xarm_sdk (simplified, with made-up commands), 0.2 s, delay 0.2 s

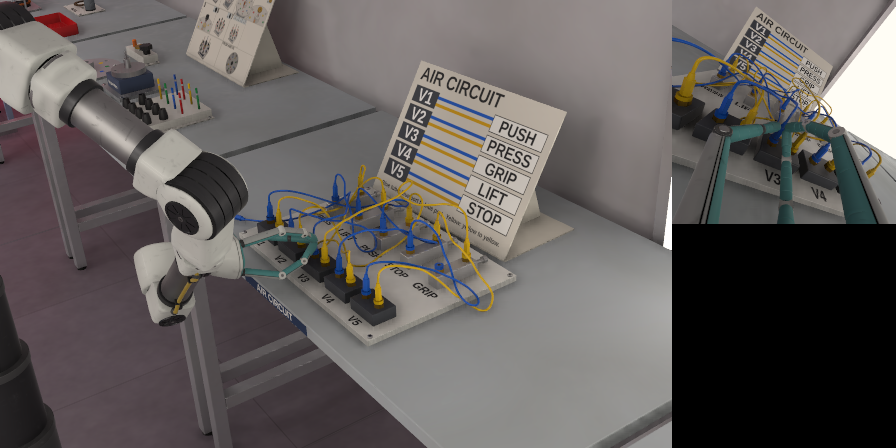R 378 -494 65, 77 -62 -13, -62 -78 4, 5, tips 0 -12 198, 7 4 198, -1 5 197. Base. Camera -893 -1239 902, 77 42 -48, 44 -90 -7
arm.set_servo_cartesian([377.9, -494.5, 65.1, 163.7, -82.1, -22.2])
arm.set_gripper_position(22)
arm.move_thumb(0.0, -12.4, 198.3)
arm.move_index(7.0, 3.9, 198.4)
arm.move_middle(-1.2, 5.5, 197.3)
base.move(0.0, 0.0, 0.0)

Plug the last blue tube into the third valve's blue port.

arm.set_servo_cartesian([378.0, -494.9, 68.1, 162.5, -82.1, -21.2])
arm.set_gripper_position(0)
arm.move_thumb(0.0, -6.7, 196.6)
arm.move_index(1.0, 0.4, 196.0)
arm.move_middle(-0.2, 0.1, 196.0)
base.move(0.2, 0.1, 0.0)
